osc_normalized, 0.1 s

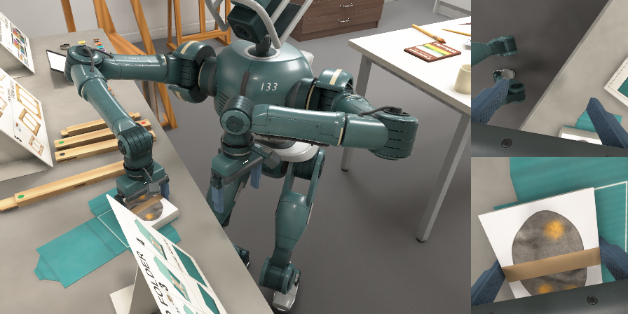R 442 -130 13, 1 0 -100, 95 -33 1, 110. L 398 107 126, 0 0 -100, 94 -33 -1, 104. Base. Camera 1035 414 761, -72 -35 -60, -44 90 0

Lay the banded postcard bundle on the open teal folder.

[-0.005, 0.001, -0.001, 0.000, 0.000, 0.000, -1.00, 0.000, 0.000, 0.000, 0.000, 0.000, 0.000, -0.89, 0.000, 0.000, 0.000]
